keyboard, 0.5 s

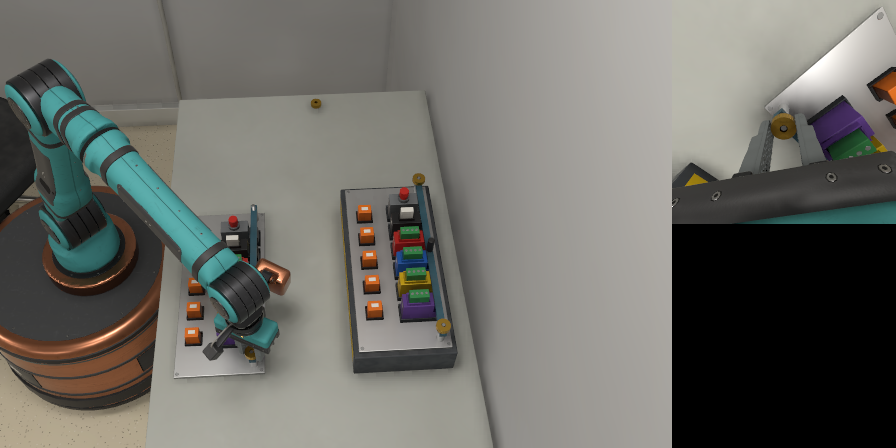R -163 1272 627, 0 100 0, -91 0 42, 27. Camera 1338, 0 81 59, 100 0 0

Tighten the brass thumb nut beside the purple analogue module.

> e59 x27
